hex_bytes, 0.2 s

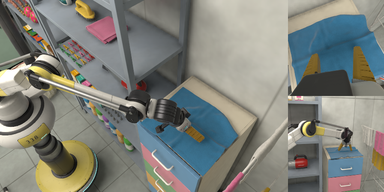R 132 877 523, 43 86 26, 53 -1 -85, 111. Camera 1927, -6 78 63, 100 8 0

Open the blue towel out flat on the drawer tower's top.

7D77F785182A8087C300B
